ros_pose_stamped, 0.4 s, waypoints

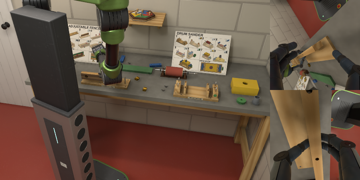R 441 134 90, -6 1 -100, -96 -29 6, 17, tips 0 -17 144, 12 17 146, -12 18 146. L 379 363 142, -16 -70 -70, 44 58 -68, 80, tips 0 49 145, 12 -48 146, -12 -48 146. Base. Camera -798 -833 1102, 70 40 -59, 49 -87 -1
right_pose: {position: {x: 0.4413, y: 0.1340, z: 0.0896}, orientation: {x: 0.803, y: -0.596, z: -0.027, w: 0.017}}
right_gripper: {position: 0.0171}
right_thumb: {thumb_x: 0.0000, thumb_y: -0.0168, thumb_z: 0.1442}
right_index: {index_x: 0.0115, index_y: 0.0173, index_z: 0.1462}
right_middle: {middle_x: -0.0115, middle_y: 0.0175, middle_z: 0.1464}
left_pose: {position: {x: 0.3785, y: 0.3625, z: 0.1419}, orientation: {x: 0.241, y: 0.889, z: -0.390, w: 0.017}}
left_gripper: {position: 0.0799}
left_thumb: {thumb_x: 0.0000, thumb_y: 0.0490, thumb_z: 0.1452}
left_index: {index_x: 0.0115, index_y: -0.0480, index_z: 0.1464}
left_middle: {middle_x: -0.0115, middle_y: -0.0480, middle_z: 0.1463}
base: {forward: 0.0000, left: 0.0000, turn_left: 0.000}

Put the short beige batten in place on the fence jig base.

right_pose: {position: {x: 0.4411, y: 0.1356, z: 0.0769}, orientation: {x: 0.803, y: -0.595, z: -0.028, w: 0.017}}
right_gripper: {position: 0.0023}
right_thumb: {thumb_x: 0.0000, thumb_y: 0.0133, thumb_z: 0.1282}
right_index: {index_x: 0.0115, index_y: -0.0106, index_z: 0.1323}
right_middle: {middle_x: -0.0115, middle_y: -0.0114, middle_z: 0.1315}
left_pose: {position: {x: 0.3784, y: 0.3626, z: 0.1419}, orientation: {x: 0.241, y: 0.889, z: -0.390, w: 0.017}}
left_gripper: {position: 0.0802}
left_thumb: {thumb_x: 0.0000, thumb_y: 0.0494, thumb_z: 0.1450}
left_index: {index_x: 0.0115, index_y: -0.0477, index_z: 0.1459}
left_middle: {middle_x: -0.0115, middle_y: -0.0485, middle_z: 0.1461}
